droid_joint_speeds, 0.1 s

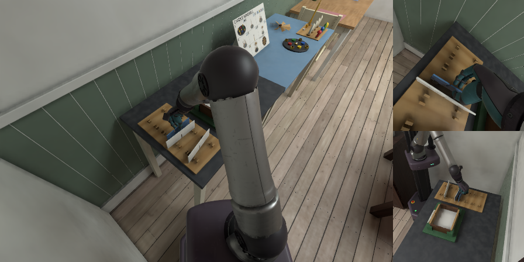R joints -23 39 -4 98 33 23 -53, 527 221 62, -14 -14 -98, 69 70 -20, 13, tips 15 33 124, 24 61 125, 6 61 125, -10 41 66, -21 39 60. Torso joints 705. Camera 15 152 731, 58 -2 -81, -4 -100 0

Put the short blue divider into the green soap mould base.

[0.00, 0.00, 0.00, 0.00, 0.00, 0.00, 0.00, 0.93, -0.001, 0.044, -0.005, 0.000, -0.039, 0.000, 0.010, -0.049, 0.000, 0.000, 0.000, 0.000, 0.000, 0.000, 0.000, 0.000]
